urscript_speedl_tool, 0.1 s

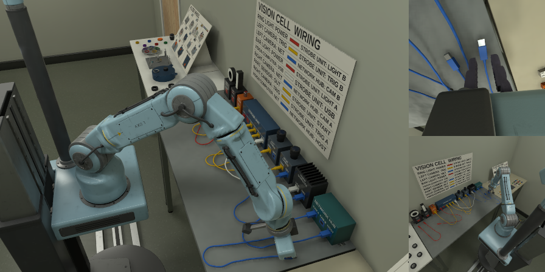R 219 821 563, 30 95 1, 2 1 -100, 23. Base. Camera 863, -1 61 80, 100 1 0

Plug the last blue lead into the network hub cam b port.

speedl(in_tool([-0.003, 0.009, 0.005, 0.00, 0.00, 0.00]), a=5)
rq_move(172)
set_base([0.000, 0.000, 0.00])
